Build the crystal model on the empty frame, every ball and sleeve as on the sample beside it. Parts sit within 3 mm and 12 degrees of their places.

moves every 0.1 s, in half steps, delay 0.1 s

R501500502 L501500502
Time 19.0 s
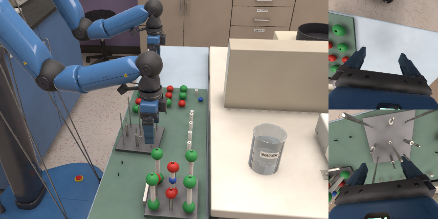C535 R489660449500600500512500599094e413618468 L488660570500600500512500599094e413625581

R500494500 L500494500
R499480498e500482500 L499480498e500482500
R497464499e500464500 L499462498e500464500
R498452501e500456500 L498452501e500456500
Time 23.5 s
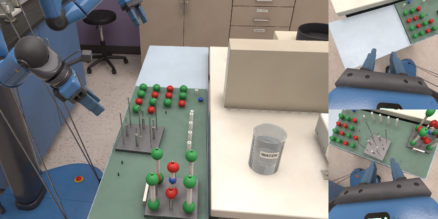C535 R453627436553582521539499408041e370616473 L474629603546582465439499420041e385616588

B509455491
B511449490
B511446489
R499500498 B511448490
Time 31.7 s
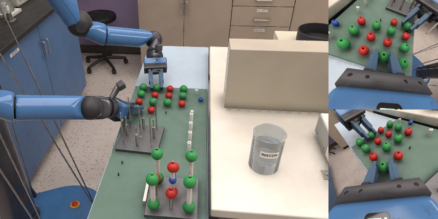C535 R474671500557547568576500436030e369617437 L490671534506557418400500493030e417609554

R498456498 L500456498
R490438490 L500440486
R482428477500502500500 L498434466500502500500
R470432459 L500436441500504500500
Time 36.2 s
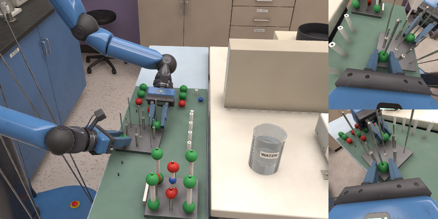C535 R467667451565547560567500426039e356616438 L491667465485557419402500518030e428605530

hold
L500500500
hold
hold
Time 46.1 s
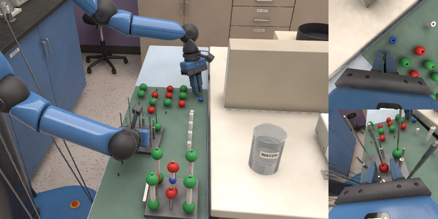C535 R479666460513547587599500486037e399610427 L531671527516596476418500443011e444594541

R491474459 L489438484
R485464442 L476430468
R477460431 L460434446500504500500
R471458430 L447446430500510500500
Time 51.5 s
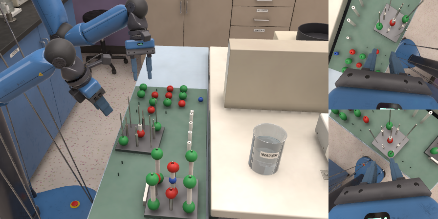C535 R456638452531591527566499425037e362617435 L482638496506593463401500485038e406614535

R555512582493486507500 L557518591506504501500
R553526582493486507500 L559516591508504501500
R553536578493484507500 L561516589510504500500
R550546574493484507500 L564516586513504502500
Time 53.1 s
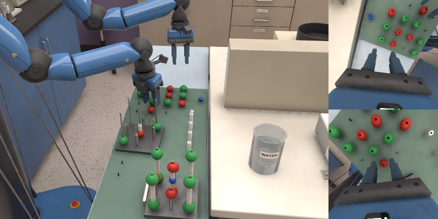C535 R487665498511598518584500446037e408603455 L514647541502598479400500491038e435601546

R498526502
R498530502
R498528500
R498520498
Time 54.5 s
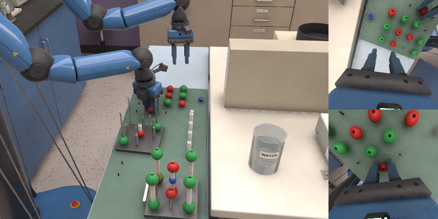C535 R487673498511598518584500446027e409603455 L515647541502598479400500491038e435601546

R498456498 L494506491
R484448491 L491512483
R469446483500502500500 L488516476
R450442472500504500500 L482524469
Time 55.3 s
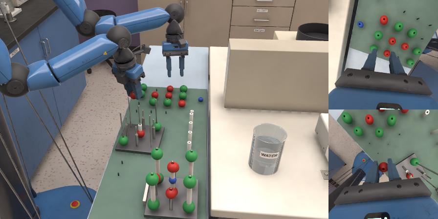C535 R471650489514598517580499440027e394611448 L508656530502598479400500491038e429605542

R446444447498510502500 L478534459
R466452437500510502500 L482528467
R491464428500508502500 L486520476
R517484426498508502500 L491514483
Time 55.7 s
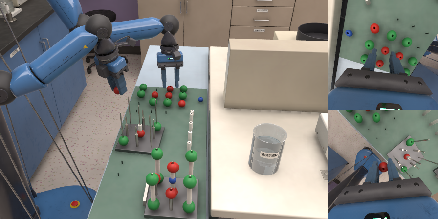C535 R462638477514598517576500435027e385614443 L504663521502598479400500491038e424608539

R534504429498508500500 L494510489
R533530445500506500500
R524550465500504500500
R511546484 L500498500
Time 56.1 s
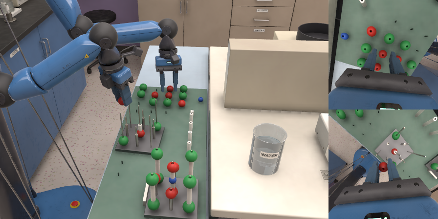C535 R468642463514598516572501431027e387614440 L503665519502598479400500491038e422608538

R503532493
R500516498
hold
hold
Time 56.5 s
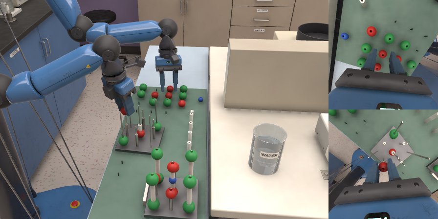C535 R469648461514598515572500431027e385614439 L503665519502598479400500491038e422608538

hold
R500506500 L500510500
R500510500 L498520498
R498512500 L498526498
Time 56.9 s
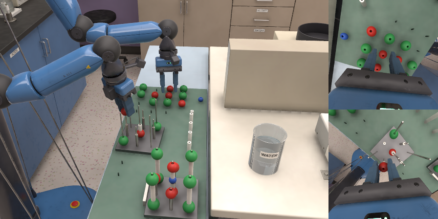C535 R469649461514598515572500431027e385614439 L503666519502598479400500491038e422608538

R498516498 L498526500
R498522498 L500520500
R500528500 L500516500
R500528500 L500510500
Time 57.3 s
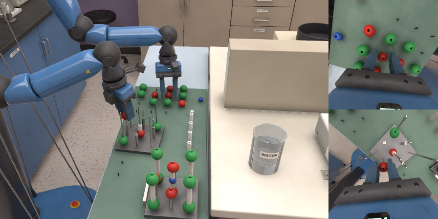C535 R469653461514598515572500431027e384615439 L503671519502598479400500491038e422608538

R500522498500500500514 L500506500500502500483
R500514500500500500511 L500502500
R500508500
hold
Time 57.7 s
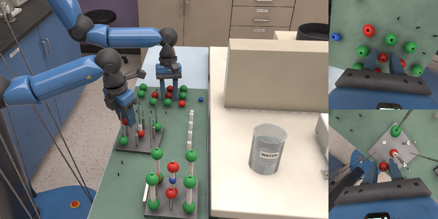C535 R469658461514598515572501431039e383615438 L503673519501598479400500492038e422608538

L500500500
R500500500
L500500500
L500500500500500500491
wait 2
R500490500 L500478500
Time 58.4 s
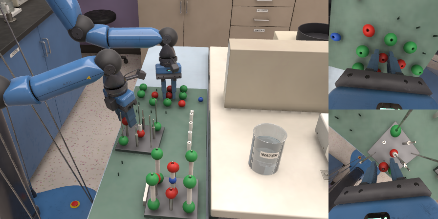C535 R469658461514598515572500431038e383615438 L503673519501598479400500492026e422608538

R500478498 L500456498
R500466498 L495444481
R497454494 L491438459
R496440489 L486438435500500500500
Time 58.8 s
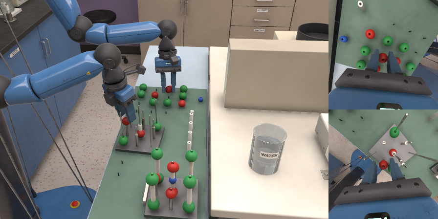C535 R469652461514598515572500431038e384615439 L502663516502598479400500492026e422608538

R493432481502502498504 L483442418
R489432472505504495500 L481448408
R487442460507506493500 L483448406
R485464448508508490500 L483450406
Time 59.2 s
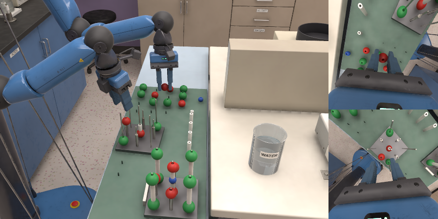C535 R467638456518597518571500429042e385614438 L498650498502598480400500492026e421608532

R483486440510510490500 L481452408
R483500438510510490500 L479452406
R483510440510510488500 L479454406
R484530444510512486500 L481460404
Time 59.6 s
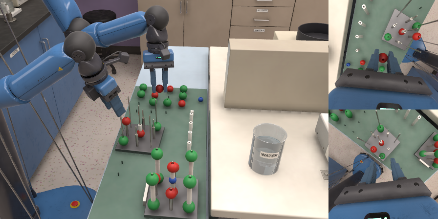C535 R463635442527593523565500424042e378616435 L494640477502598480400500492026e424606523

R485550450510512486500 L481468406
R489560459510510488500 L483486418
R492564469508508490500 L488508435
R495558481505506493500 L494540465
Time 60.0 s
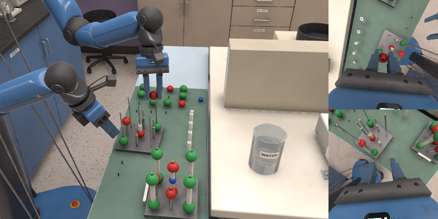C535 R460646432538588528559501419042e365617435 L490635457502598480400500492026e426601513

R496548491501504496500 L500564490
R500536498 L500560502
R500522500 L500538502
R498510500 L500518502
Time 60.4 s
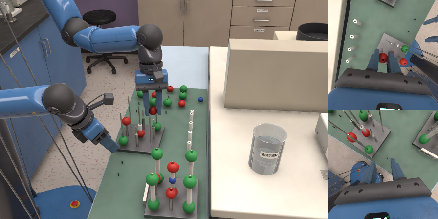C535 R460656430541587529557500418042e360617436 L490647454501598479400500492026e425602512

hold
hold
R500500500
L500500500
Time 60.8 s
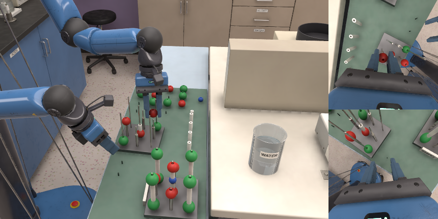C535 R460657430541587529557500418042e360617437 L490648454502598479400500492026e424602512

L500506498
L500510498
L498512500
L498516500
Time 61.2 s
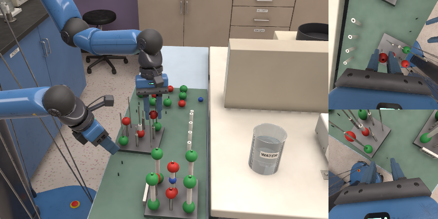C535 R460657430541587529557500418042e360617437 L490650454502598479400500492026e424602512

L500522500
L500526500
L500526500
L500522500500500500514
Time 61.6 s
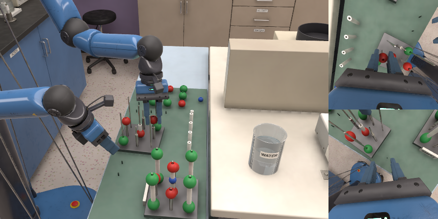C535 R460657430541587529557500418042e360617437 L490655454502598479400500492026e424602513

L500516500500500500511
L500508500
hold
hold
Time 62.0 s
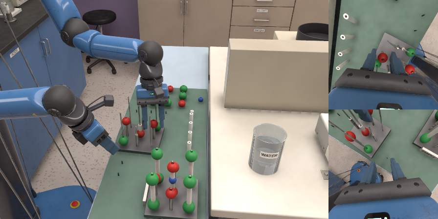C535 R460657430541587529557500418042e360617437 L490658454501598479400500492040e424602513

hold
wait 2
L500488500
L502472502
L512452508
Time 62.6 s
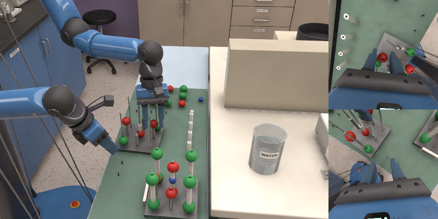C535 R460657430541587529557500418042e360617437 L490657454502598479400500492037e424602513

L523438514500498500486
L541444525496498499500
L557460534490496500500
L569480543484492499500
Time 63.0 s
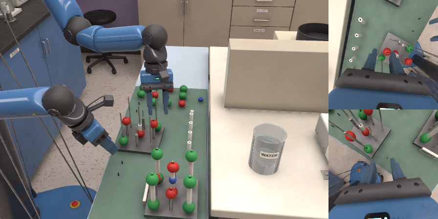C535 R460657430541587529557500418042e360617437 L495645457502597478400500491033e428600513

L578498547477490498500
L580514549475488496500
L575528545477488494500
L557544534483492495500
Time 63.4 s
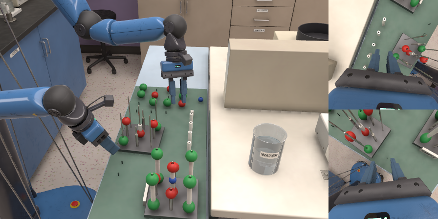C535 R460657430541587529557500418042e360617437 L512644467506593463401499484023e435598520

L537554524487494496500
L520546511
L507532503
L500516500
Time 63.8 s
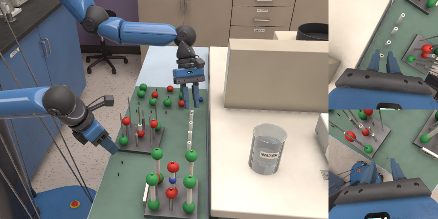C535 R460657430541587528557500418042e360617437 L522655473510588454402500479023e440595524

hold
hold
L496514501
L496530499
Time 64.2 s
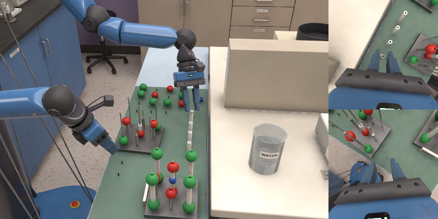C535 R460657430541587529557500418042e360617437 L522657473510588454402500479023e440595524

L497534496
L500530498
L500522500
L500512500500500500484
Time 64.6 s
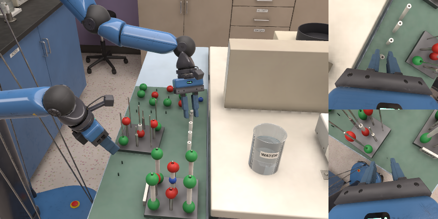C535 R460657430541587529557500418042e360617437 L521664473510588454402500479023e441594523

L500504500
L500502500
hold
hold
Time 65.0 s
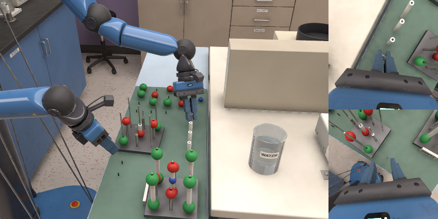C535 R460657430541587529557500418042e360617437 L521665472510588454402500479011e442594523

hold
hold
L498480500
L498456500
L487436496
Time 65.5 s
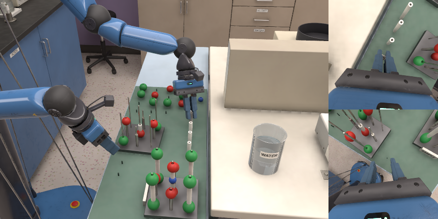C535 R460657430541587529557500418042e360617437 L521663473510588454402500479011e441594523

L468428493
L449424489
L436424485
L428426482
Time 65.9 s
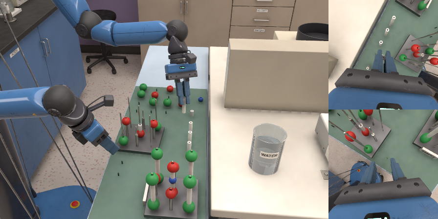C535 R460657430541587529557500418042e360617437 L513646471510588454402501479011e433600524

L427430480
L431438480
L438448483
L453468488
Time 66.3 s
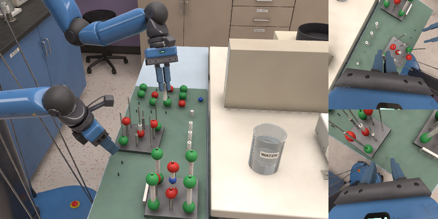C535 R460657430541587529557500418042e360617437 L498632467510588454402501479011e423606524

L470488493
L487496496
hold
hold
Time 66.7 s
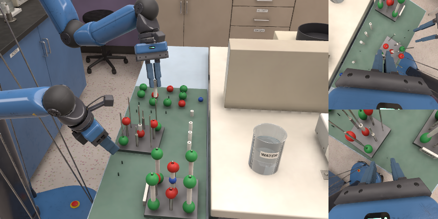C535 R460657430541587529557500418042e360617437 L492629466510588454402500479011e420608524

hold
hold
L498506498
L498512498
L500516500
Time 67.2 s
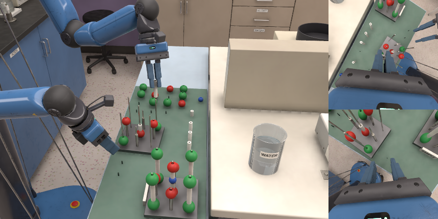C535 R460657430541587529557500418042e360617437 L492629465510588454402500479011e419608524

L500520500
L500526500
L500534500
L500548500
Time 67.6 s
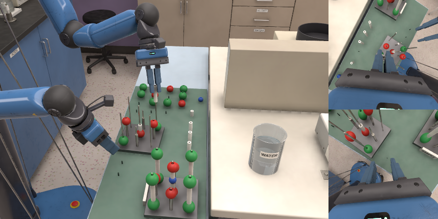C535 R460657430541587529557500418042e360617437 L492634465510588454402500479011e418608525

L500560500
L500560502
L500552502
L500542500
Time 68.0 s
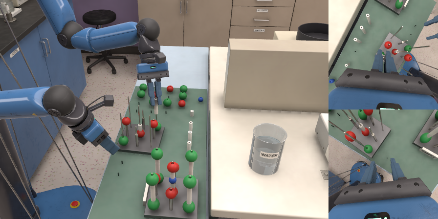C535 R460657430541587529557500418042e360617437 L492646465509588454402500479011e416610526

L500532500500500500514
L500520500500500500513
L498510500
hold
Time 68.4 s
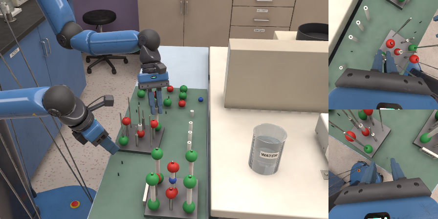C535 R460657430541587529557500418042e360617437 L492654465509588454402500479019e415610527

L500500500
hold
hold
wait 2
R496486501 L497494509
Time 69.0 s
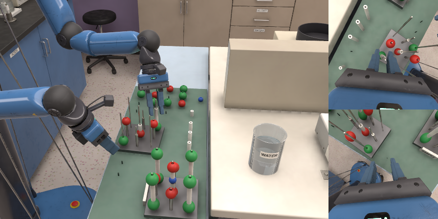C535 R460657430541587529557500418042e360617437 L492654465510588454402500479024e415610527

R495472505500500498500 L495488519
R500454522501498496500 L494482534
R510438545503498495500 L492476546500500500518
R520432564507498493500 L493472560
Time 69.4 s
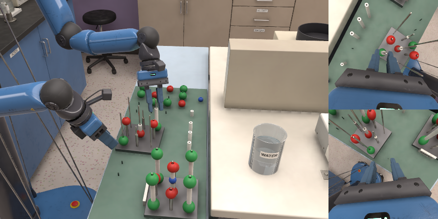C535 R459651432542586529557499418042e359617437 L491652469510588454402500479024e413611528

R528436574508496490500 L497472572
R533446581508494488500 L502476579500500500500
R534458587510496488500 L508482578
R535474591510496488500 L514488577498500500500
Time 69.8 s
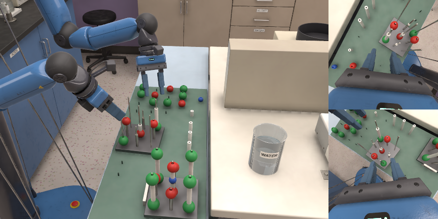C535 R465637448547581534560499420042e363617435 L491646485510588454402500479042e410613534

R537490595510494488500 L520494578496500501500
R537506595510494488500 L530506574496500499500
R537518593510496488500 L537514569496500499500
R536530589510496488500 L542522564496500499500
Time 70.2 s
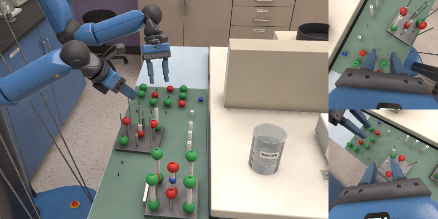C535 R473634469553574542562500422042e367617436 L495645502510587452402500479042e412612538

R534540585510496488500 L543528561494500499500
R531546584510496488500 L547532559494500499500
R529550582510496488500 L549532556495498497500
R529554580510496488500 L546532553495500497500
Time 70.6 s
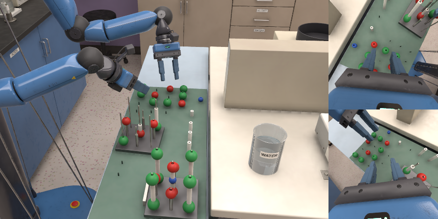C535 R481643489557566548565500424042e372616437 L505651516511584447402499479042e419610543

R528556576510496490500 L544534551496500499500
R525558569507496493500 L541534546
R520560557503498495500 L533532537498498498500
R512548534 L520524523
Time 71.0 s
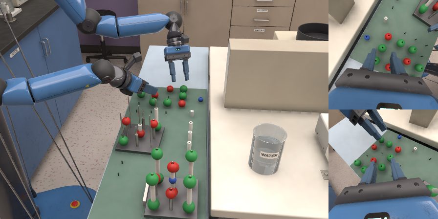C535 R487655506560559554567500426042e379615442 L515659527512582445402500479042e429604548

R504532513502500498500 L511518514
R500516502 L503508506
R498506498
hold
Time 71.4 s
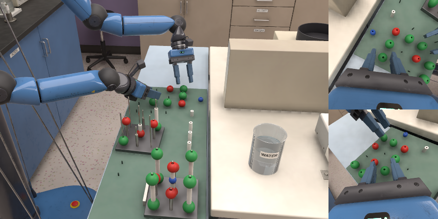C535 R489662511561557555567500426042e383614444 L518663531512582444402500479042e433602550

hold
R502514500 L498514500
R500528502 L496530499
R500534502 L498534498
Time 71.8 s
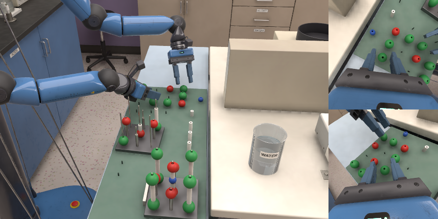C535 R489664511561557555567500426042e383614444 L518664531513582444402500478042e433602550

R500532500 L500530500
R500522498 L498522500
R500510500500500500484 L498512500500500500484
R500504500 L498506500
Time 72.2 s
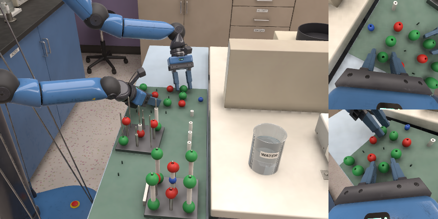C535 R489671511561557555567500426042e385614445 L518671531512582444402500479042e435601550

R498504500
hold
hold
R500500500500500500491 L500500500500500500492
